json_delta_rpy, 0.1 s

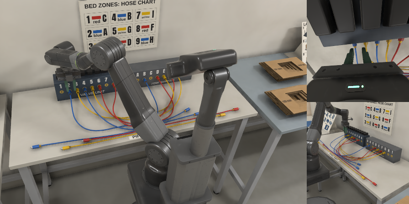R 595 311 100, 1 0 -100, -3 -100 0, 25. Base. Camera -611 331 1006, 71 -28 -65, -33 -94 6

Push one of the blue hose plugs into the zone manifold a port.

{"arm": {"position": {"x": -9.4, "y": -19.4, "z": 3.4}, "rotation": {"roll": 0.1, "pitch": 0.2, "yaw": -2.3}}}
